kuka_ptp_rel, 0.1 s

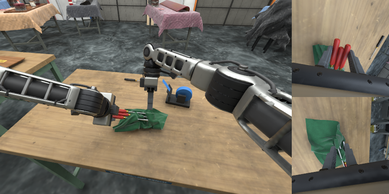R joints 81 -6 -84 34 99 -107 -45, 477 2 951, -47 3 -88, -88 4 47, 22. L joints 101 42 -125 122 45 -60 4, 456 158 919, 53 -2 -85, 85 -7 53, 41. Torso joints 448. Base. Camera 123 4 1326, 73 3 -68, 5 -100 0

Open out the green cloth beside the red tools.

R: PTP_REL {A1 -0.23, A2 -0.19, A3 -0.12, A4 -0.97, A5 0.00, A6 -0.23, A7 -0.75}
L: GRIP(34.4)
